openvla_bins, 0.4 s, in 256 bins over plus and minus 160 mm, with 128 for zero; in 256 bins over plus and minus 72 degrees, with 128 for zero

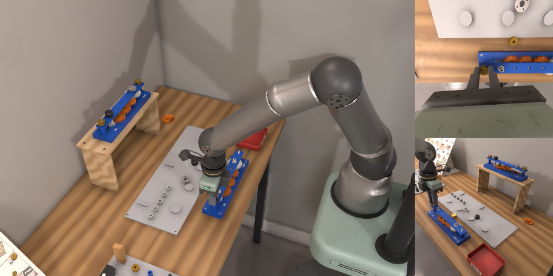R 18 175 1231, 2 74 67, 31 -64 70, 19. Camera 1025, -2 -74 -67

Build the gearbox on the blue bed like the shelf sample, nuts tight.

129 127 128 129 191 185 1
